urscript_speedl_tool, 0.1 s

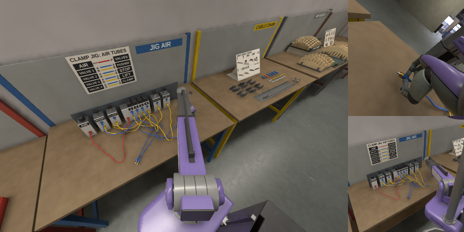R 153 797 754, 7 100 3, 58 -2 -82, 0, tips 18 36 104, 19 58 104, 7 33 77, -8 29 70, -16 30 61. Base. Camera 838, 0 73 68, 100 0 0

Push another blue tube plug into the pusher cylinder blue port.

speedl(in_tool([-0.107, -0.087, -0.153, 0.24, 0.08, -0.83]), a=5)
rq_move(255)
set_thumb([0.000, 0.000, 0.000])
set_index([0.000, 0.000, 0.000])
set_middle([0.000, -0.002, -0.012])
set_ring([0.000, -0.003, -0.011])
set_little([-0.007, 0.002, -0.011])
set_base([0.000, 0.000, 0.00])
